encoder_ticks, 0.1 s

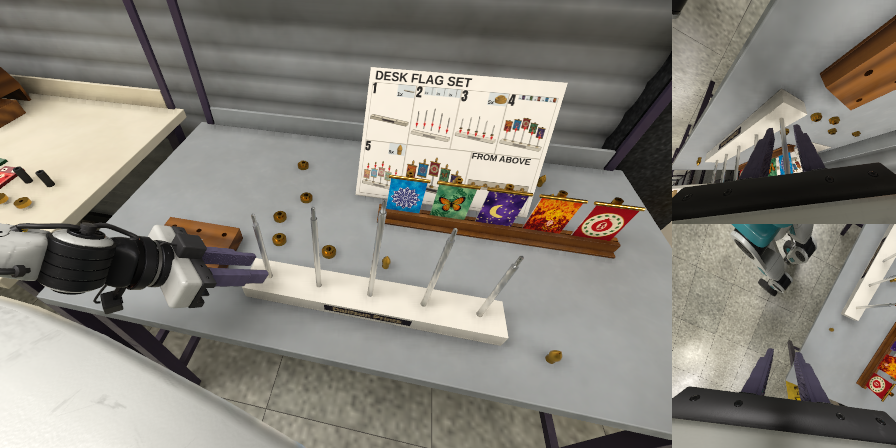R joints 135 81 -99 122 -64 115 -73, 300 -361 338, 0 1 -100, 87 50 0, 38. L joints 25 101 -71 137 2 -17 72, 370 305 83, 63 -32 -70, 46 89 1, 36. Torso joints 350. Base. Head 25 48. Camera 142 33 557, 61 28 -74, 42 -91 0
3581,2965,918,3432,1322,3356,1214,38,2331,3200,1245,3604,2074,1853,2865,36,350,0,0,2048,2332,2593

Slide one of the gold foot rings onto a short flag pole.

3580,2964,918,3431,1321,3355,1213,38,2194,3254,1381,3546,2173,1978,2770,45,350,0,0,2048,2331,2592
